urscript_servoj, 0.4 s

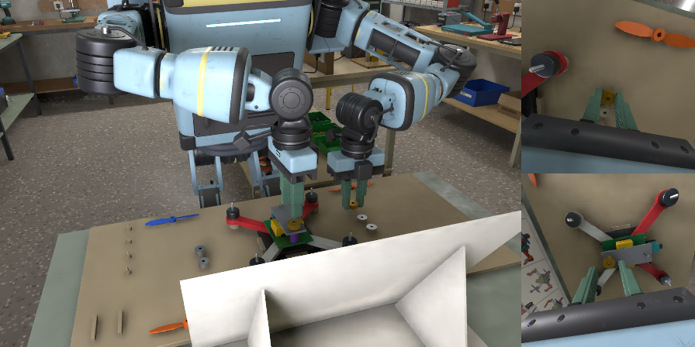R joints 110 11 -100 84 -89 80 159, 498 -9 123, -1 0 -100, -100 -6 1, 36. L joints 83 42 -84 116 66 -87 73, 400 167 37, 0 0 -100, 0 100 0, 22. Torso joints 455. Base. Camera 1126 -220 525, -87 21 -45, 26 96 -4
servoj([1.9208, 0.1948, -1.7454, 1.4588, -1.5553, 1.3981, 2.7715]) # right
rq_move(172) # right
servoj([1.4528, 0.7344, -1.4738, 2.0183, 1.1602, -1.5189, 1.2771]) # left
rq_move(204) # left
set_torso([0.455])
set_base([0.000, 0.000, 0.0000])

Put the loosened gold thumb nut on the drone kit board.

servoj([1.9206, 0.1960, -1.7447, 1.4599, -1.5561, 1.3964, 2.7704]) # right
servoj([1.4294, 0.7364, -1.4841, 2.0036, 1.1329, -1.4951, 1.2692]) # left
rq_move(225) # left
set_base([0.000, 0.000, 0.0003])
